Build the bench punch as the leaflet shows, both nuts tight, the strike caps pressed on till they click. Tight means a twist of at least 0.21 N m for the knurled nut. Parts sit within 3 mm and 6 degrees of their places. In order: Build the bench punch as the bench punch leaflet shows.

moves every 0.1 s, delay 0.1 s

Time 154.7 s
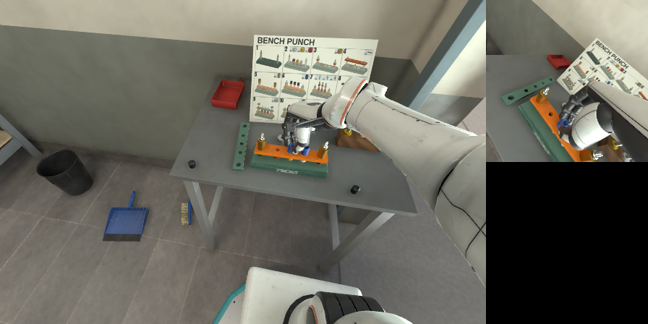C549 R538625378497600502477497597012t521549676i534583677m509581678r485561580l469560573e543532247

Rt500498500i500502501m500502500
Rt500498500i500502501m500503500
Rt500498500i500503500m500503500
Rt500497500i500504500m500504500r500500501l500500501
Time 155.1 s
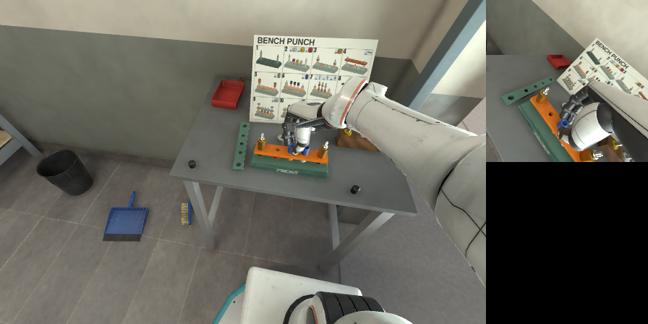C549 R538625378497600502477497597017t522546676i534585678m509583678r485561580l469560573e543532247

Rt500498500m500506500r500500504l500500504
Ri500503500r500499506l501497507
Rt500499501r500497510l502495506
Rl501497506
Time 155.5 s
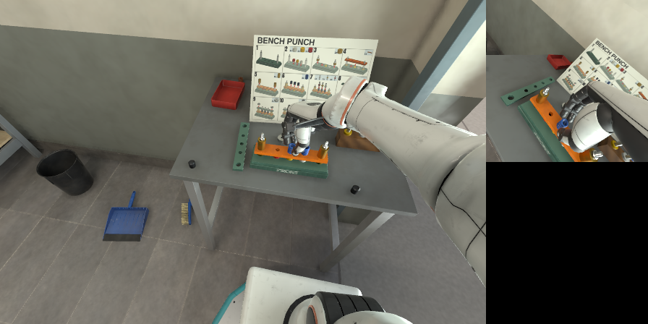C549 R538625378497600502477497597024t521544676i534589678m509589678r486560584l469559576e543532247

Rr500500503l501498504
Rr500500503
Rl500500502
Rl500501502
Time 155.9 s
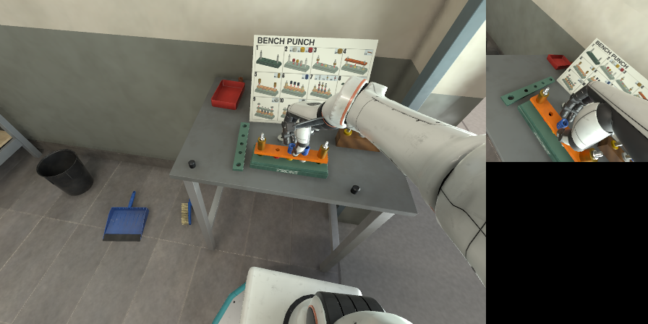C549 R538625378497600502477497597026t521543677i533590678m509590678r486559591l470555583e543532247

Rr500499502
hold
R500493500500501500500
R500482500499503499500
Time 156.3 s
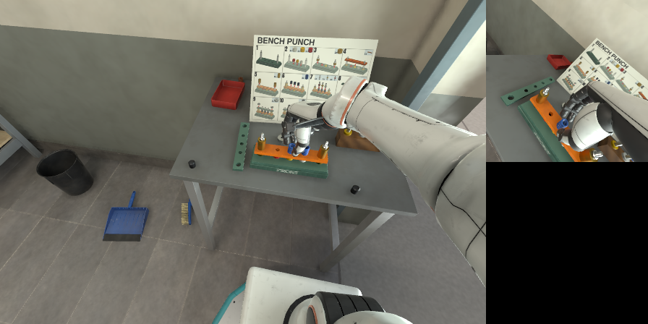C549 R538625378497600502477497597026t521543677i533590678m509590678r486557594l470556585e543532247

R502469500498506498500
R506459502498509498500
R516463506498512498500
R531478513498514499500
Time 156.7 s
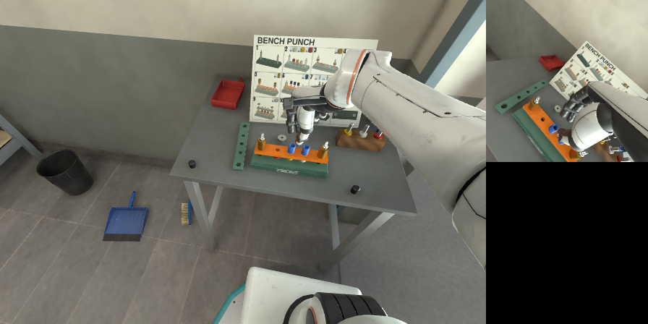C549 R541609379499600500490500600026t521543677i533590678m509590678r486557594l470556585e543532244

R542493517499515499500
R546501518499515499500
R547502518500515499500
R548502518500515499500
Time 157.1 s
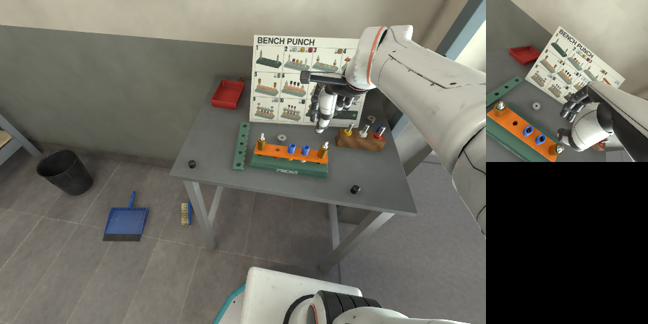C549 R557608386499600499510502599026t521543677i533590678m509590678r486557594l470556585e542531250

R548501518501515499500
R547501518501515498500
R547501518500516498500
R547502518500516499500
